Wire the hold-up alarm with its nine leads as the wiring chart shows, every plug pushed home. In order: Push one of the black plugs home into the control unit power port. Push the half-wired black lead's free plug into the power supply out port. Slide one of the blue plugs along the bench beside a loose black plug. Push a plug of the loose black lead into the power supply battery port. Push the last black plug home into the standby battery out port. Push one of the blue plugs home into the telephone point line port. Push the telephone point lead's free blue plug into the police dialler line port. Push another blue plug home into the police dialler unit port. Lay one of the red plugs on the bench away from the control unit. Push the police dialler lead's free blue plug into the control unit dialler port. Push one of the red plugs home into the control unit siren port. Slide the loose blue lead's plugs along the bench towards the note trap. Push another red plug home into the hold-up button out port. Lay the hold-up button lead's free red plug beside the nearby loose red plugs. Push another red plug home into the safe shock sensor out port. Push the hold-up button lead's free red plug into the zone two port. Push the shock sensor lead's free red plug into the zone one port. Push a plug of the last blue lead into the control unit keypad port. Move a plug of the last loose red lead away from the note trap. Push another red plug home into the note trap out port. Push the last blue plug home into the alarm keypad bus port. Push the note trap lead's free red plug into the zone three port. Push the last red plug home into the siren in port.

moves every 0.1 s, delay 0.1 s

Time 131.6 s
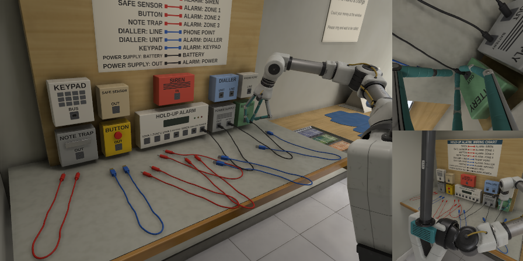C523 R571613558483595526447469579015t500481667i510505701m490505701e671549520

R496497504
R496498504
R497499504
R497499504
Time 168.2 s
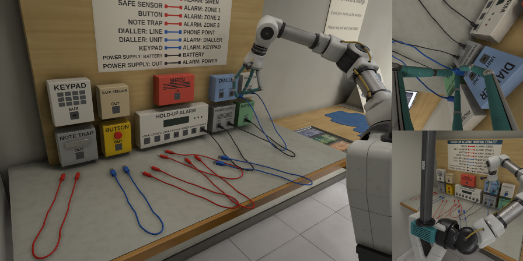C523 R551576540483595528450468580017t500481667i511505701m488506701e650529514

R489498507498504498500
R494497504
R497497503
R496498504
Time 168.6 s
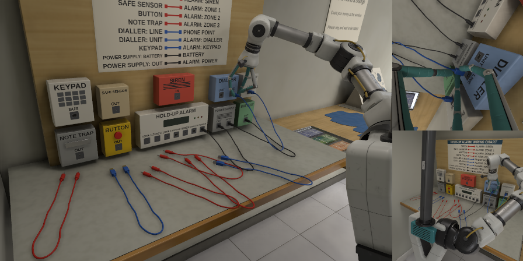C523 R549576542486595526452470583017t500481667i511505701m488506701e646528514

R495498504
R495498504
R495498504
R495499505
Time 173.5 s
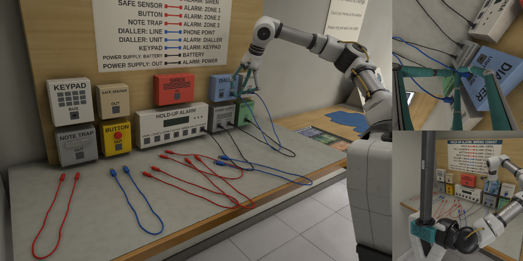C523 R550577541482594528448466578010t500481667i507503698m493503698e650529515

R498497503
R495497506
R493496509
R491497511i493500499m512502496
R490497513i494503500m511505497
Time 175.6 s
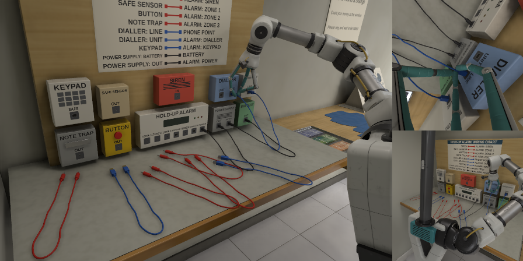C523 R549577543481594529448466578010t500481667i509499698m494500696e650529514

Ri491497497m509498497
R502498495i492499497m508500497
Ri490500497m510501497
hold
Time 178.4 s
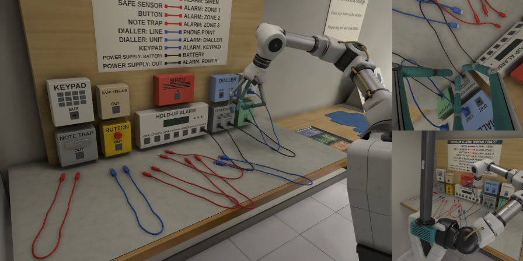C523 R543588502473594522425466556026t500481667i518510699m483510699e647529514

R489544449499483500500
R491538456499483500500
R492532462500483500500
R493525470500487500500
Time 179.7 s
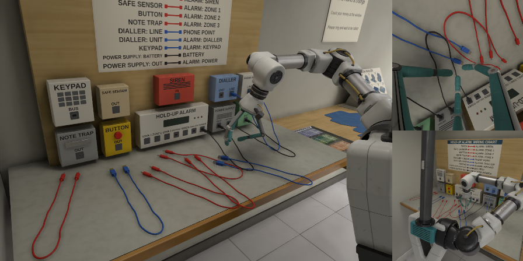C523 R537609481469594513412466534026t500481667i518510699m483510699e636536516

R490539497500496500500
R495533498
R498525499500498500500
R499514499
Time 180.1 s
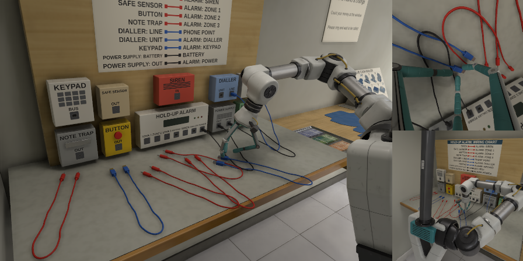C523 R534621481468594512411466531026t500481667i518510699m483510699e633541518

hold
hold
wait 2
Ri495498501m505497501
hold
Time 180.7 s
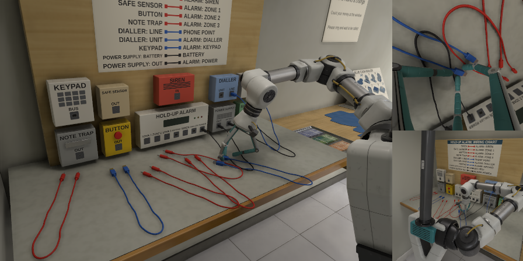C523 R534623480468594512411466530026t500481667i518510699m483510699e632541518

Ri494497501m505496501
Ri493496499m506496499
Ri493496499m508495499
Ri492496498m509495498
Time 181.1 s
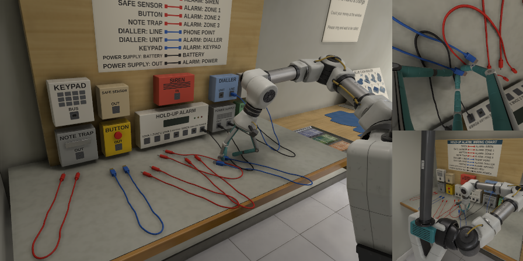C523 R534623480468594512411466530019t500481667i512507700m488507701e633541518

Ri491496498m510496497
Ri489497497m512495496
Ri488498497m513496496
Ri486498496m513497496
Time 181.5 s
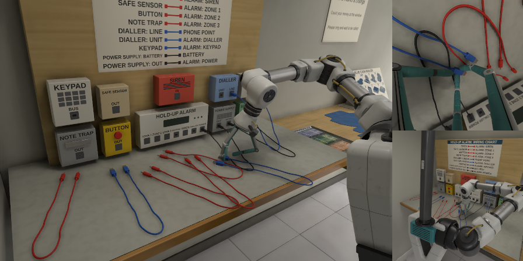C523 R534622480468594512411466530017t500481667i512505701m488505701e633541518

Ri485499496m514499496
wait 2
R500490499
R500481498
R499480498
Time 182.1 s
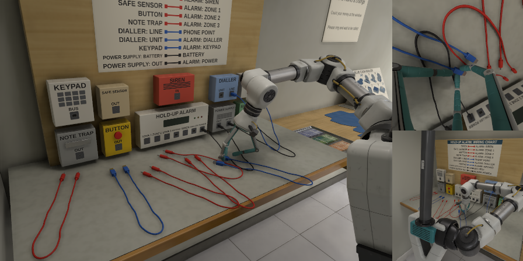C523 R534622480468594512411466530017t500481667i512506701m489505701e633541518

hold
hold
hold
hold
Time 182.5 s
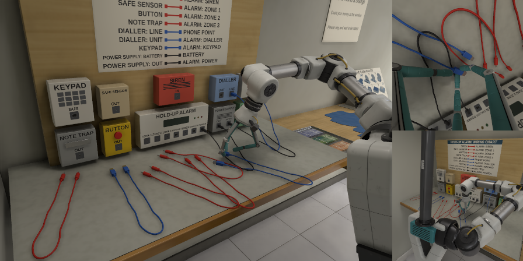C523 R534618480468594512411466530017t500481667i512506701m489505701e633540517

hold
R500485500
R501471502500501500500e508489498
R502457512500505500500e513484496
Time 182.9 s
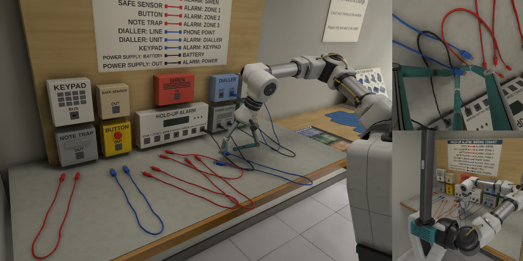C523 R534614481468594512411466530017t500481667i512506701m489505701e634538517

R504453522500510500500e517484497
R505455535500515500500e518486497
R505459545500519500500
R505462549500520500500
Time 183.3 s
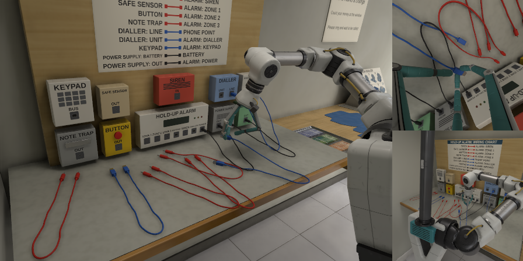C523 R536600491470594516416466542017t500481667i512506701m489505701e639533516

R506463551500521500500
R506464550501521500500
R506465551501521500500
R505465550501521500500
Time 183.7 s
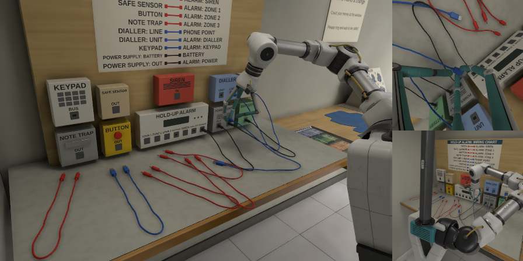C523 R539589508474594522428466561017t500481667i512506701m489505701e643530515

R504465549501521500500e501489494
R502468545501520500500e497488493
R499473540501518500500
R495482532501513500500
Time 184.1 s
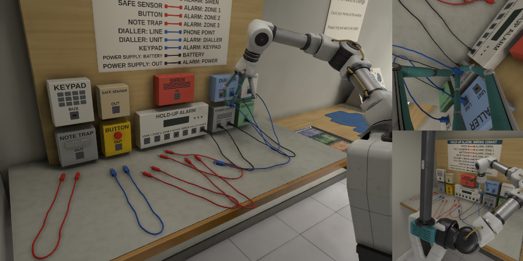C523 R540579524480594527443466575017t500481667i512506701m489505701e643526512

R492490525
R493496515
R496498507
hold
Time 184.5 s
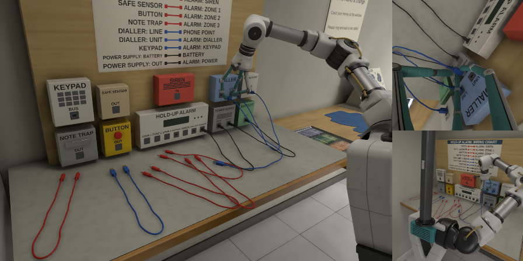C523 R539577531482594528448466579017t500481667i512506701m489505701e640526512

hold
hold
R496498504498499499500
R492497509496498497500
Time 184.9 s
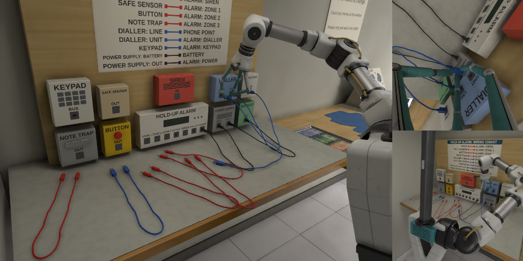C523 R538577531482594528448466578017t500481667i512506701m489505701e640526512

R490497511
R492498509498498498500
R495498505
R497497503
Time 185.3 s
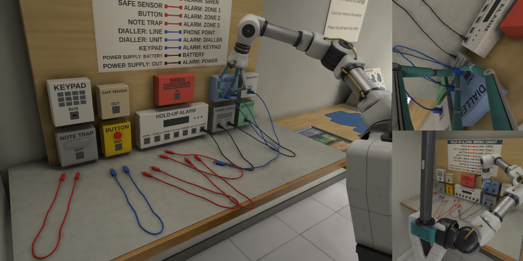C523 R536576535484596525445470578017t500481667i512506701m489505701e635527512

R496498504
R496498504
R496498505
R496498505
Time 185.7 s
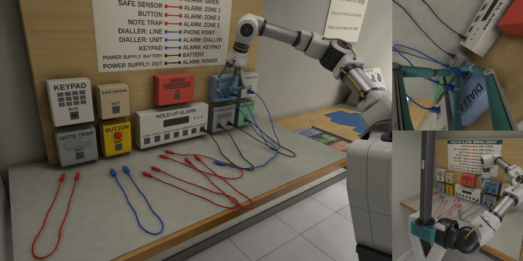C523 R535576536484596525445470578016t500481667i511505701m488504701e634527512

R496499505
R496499504
R497499503
hold
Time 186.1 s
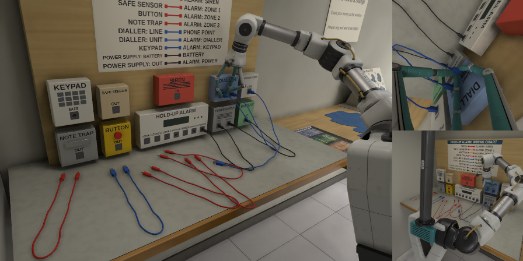C523 R534576537484596524445471578015t500481667i511502700m488502700e633527512

hold
R501499498
R503500495
hold
hold
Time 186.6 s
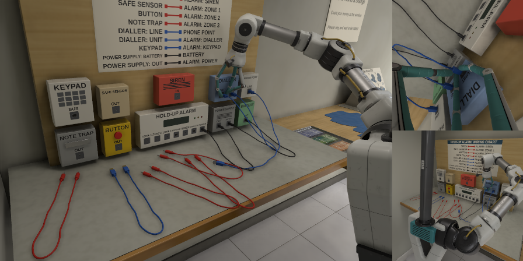C523 R534576537484595525445470578016t500481667i511503701m488503701e634527512

hold
hold
Ri506504500m494504500
Ri505503499m495503499
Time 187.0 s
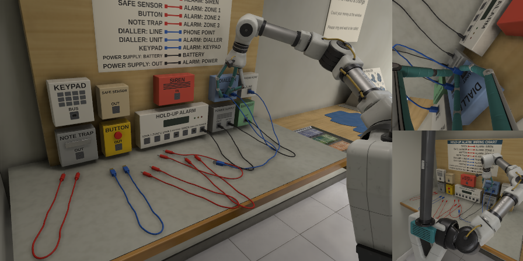C523 R535576537483595525445470578017t500481667i512505701m488505701e634527512

hold
Ri505503500m495503500
Ri502502500m498502500
hold
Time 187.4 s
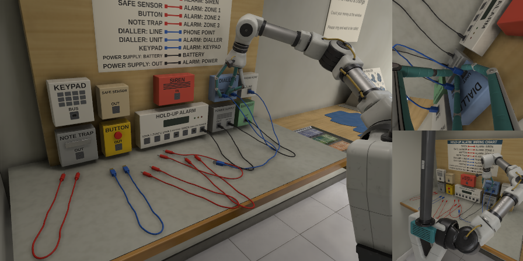C523 R535576537484595525445470578027t500481667i518509700m482510700e634527512

hold
Rm501501500
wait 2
R504500493501501501500
R509501488502501502500
R511502485503502502500
R511501486503502502500
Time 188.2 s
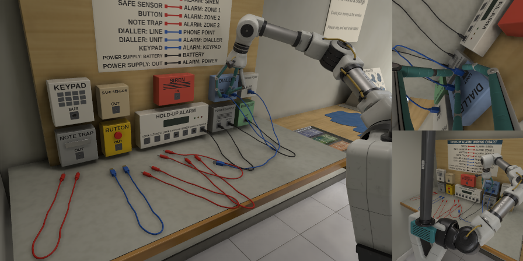C523 R536577535483595526446469578027t500481667i518509700m483510700e637527512

hold
hold
R501499497
hold
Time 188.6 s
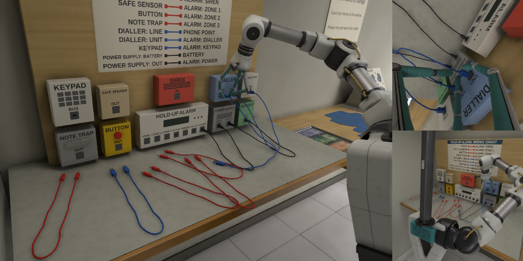C523 R538577532482594528448466578027t500481667i518509700m483510700e639527512

hold
Ri492496500m507496500
Ri489494497m510494497
Ri489494497m511494497
Ri488494496m511493496
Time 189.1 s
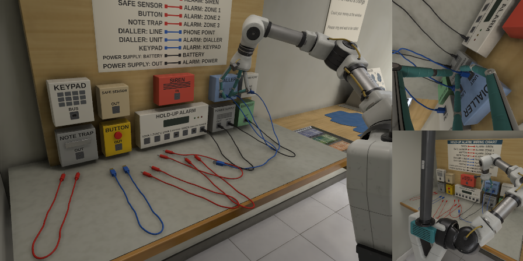C523 R538577532482594528448466578013t500481667i509504698m491505698e639527512

Ri488496496m511495496
Ri487496496m511495496
Ri486497495m513496496
Ri485498494m514497495
Ri485499494m515498495
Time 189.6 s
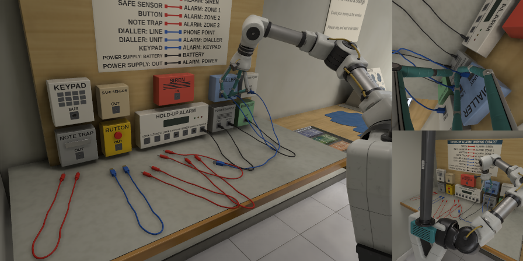C523 R538577532482594528448466578010t500481667i506503698m492503698e639527512

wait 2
R498498500
R496497502e497499499
R493496505
R491496508
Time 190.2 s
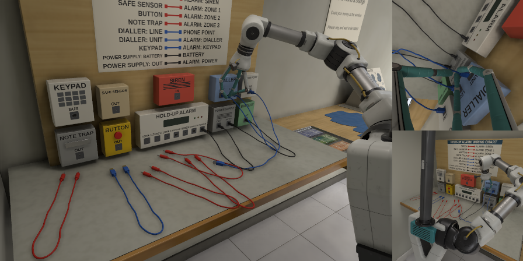C523 R537577533482594528448467578009t500481667i506500697m492501698e638526512

R490496510
R489497511501500501500i487504496m511503497
R489497512i492507499m510508499
R489497513i494511500m509511500
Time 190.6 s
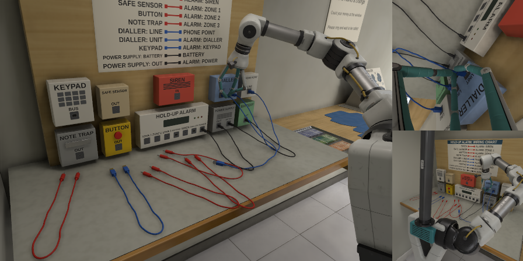C523 R535576535482594528447467578016t500481667i505490694m490491695e636526512

R490498513i490510499m513510499
R491499513
R493500511m508509500
R495499510
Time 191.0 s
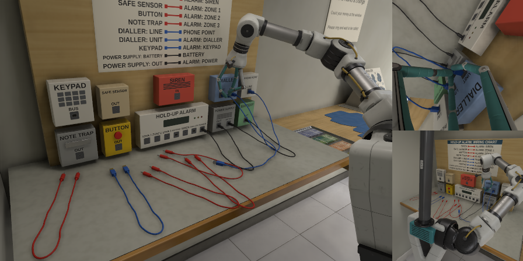C523 R534576537482595528447467578024t500481667i505483692m490483694e634527511

hold
R495497507
R495498506
R495499505
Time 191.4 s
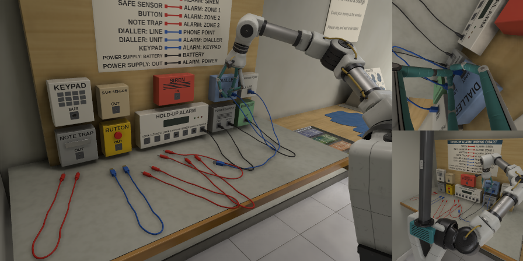C523 R534576537482594528447467578026t500481667i504482692m489482693e634527511

R500500499
R506501493
R510501488
R511500486m510509500
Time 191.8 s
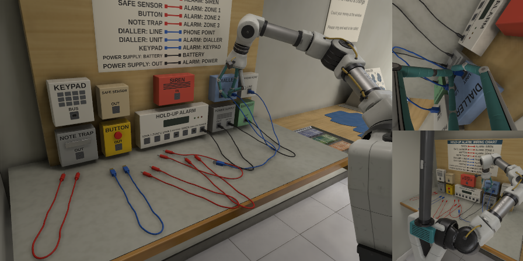C523 R535577535482594528448466578016t500481667i504490694m489491696e636526512

R508499488i488507497m511502497
R505499491i487501496m511497496
Ri489500496m510496496
Ri490501497m509498497
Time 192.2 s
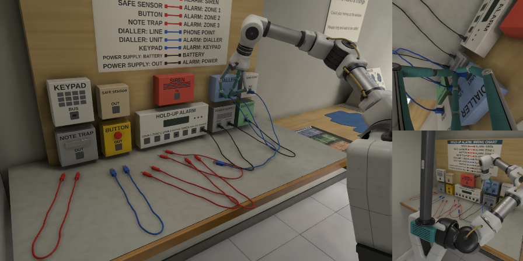C523 R537577533481594529448466578010t500481667i504499696m489498698e638526512

Ri491502497m509499497
hold
R501498497
hold
Ri505503499m494503499
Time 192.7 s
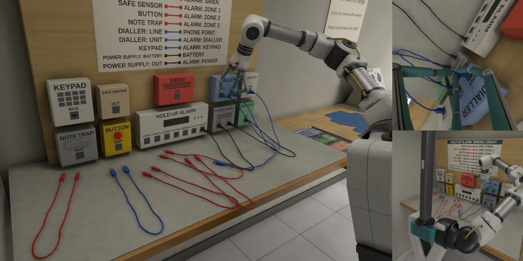C523 R537577532481594529448466578010t500481667i504502697m489501698e639526512

hold
Ri506502498m494502498
Ri509504501m494505501
Ri509505503m498505502
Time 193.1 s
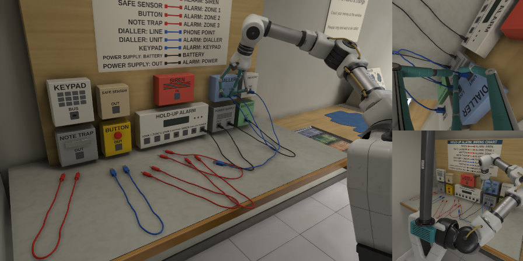C523 R537577532481594529448466578018t500481667i509504695m483503696e639526512

Ri505504503m500505503
Ri502503503
Rm501501501
Ri501501501m501501500
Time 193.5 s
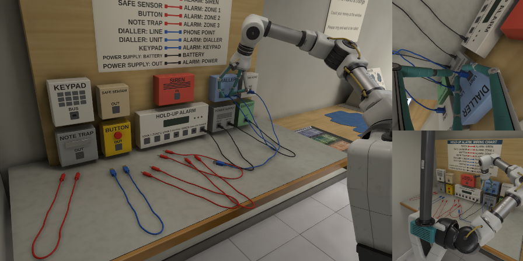C523 R537577532481594529448466578026t500481667i517510699m483510700e639526512

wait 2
R502499500
R503499501
hold
R502499500
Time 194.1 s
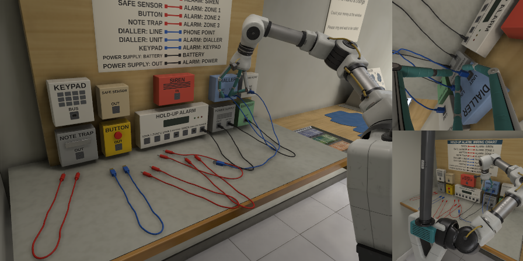C523 R538577533481594529448466578026t500481667i517510699m483510699e639526512

hold
hold
Ri491495498m510495498
R500499498
Ri491495498m509495498
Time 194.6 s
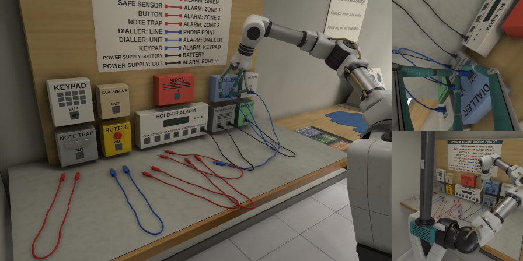C523 R538577533481594529448466578018t500481667i513507698m489506698e640526512

Ri491495498m509495498
Ri492496499m509497498
Ri495499500m507498499
Ri495502500
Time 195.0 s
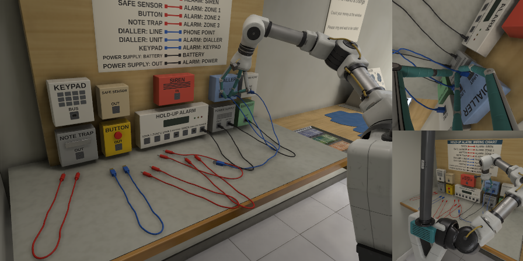C523 R538577533481594529448466578011t500481667i509502698m493503698e640526512

Ri497504500m503499499
Ri498504500
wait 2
R498498500
R495498502
R493498505
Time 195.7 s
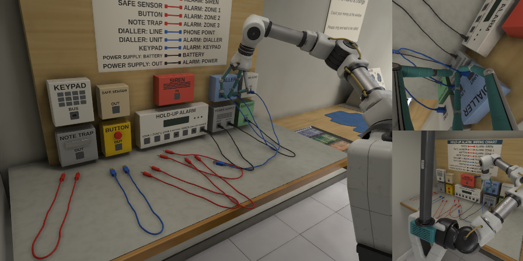C523 R538577533481594529448466578011t500481667i509502699m493503698e639526512

R491498508
R490497511
R490496513i499508501m502504500
R488497515i500511502m501507501
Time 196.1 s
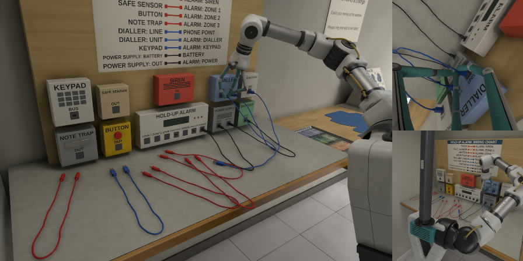C523 R536576534482594528447466578012t500481667i509496697m493495696e636527512

R487498516i502511503m499510502
R487500515i498512502m503510502
R490501514m502510502
R493501512
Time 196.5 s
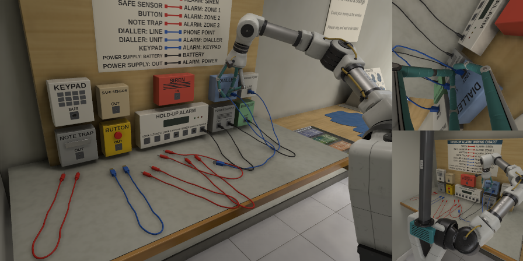C523 R534576537482595528447467578021t500481667i509487695m493486694e633527512

R496500510
R496498508
R495497507
hold
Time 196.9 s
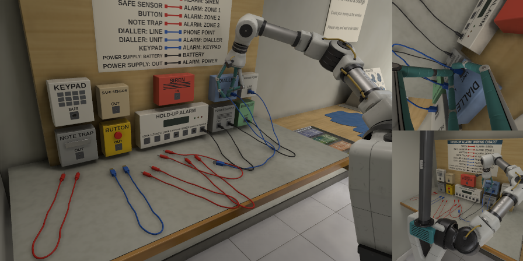C523 R534576538482595527447467578024t500481667i509484694m492484693e633528512

R494499506
R494500506e499499499
R494501506
R495500507
R497499507
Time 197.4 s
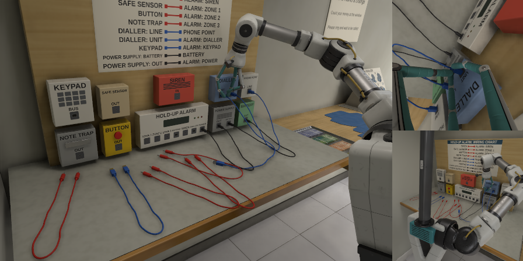C523 R533576538482594528447467578025t500481667i509484694m492483693e633527511

R496498507
R495497506
hold
R496499504
R501500497
